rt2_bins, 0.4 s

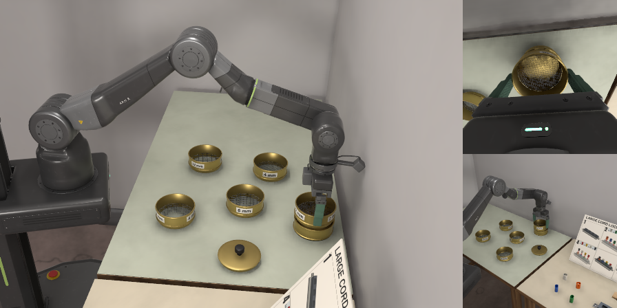R 702 -295 70, 0 0 -100, -29 -96 0, 106. Base. Camera 245 -1250 878, 19 82 -53, 98 -21 3

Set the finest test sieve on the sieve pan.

0 128 127 127 128 128 128 32 128 128 128
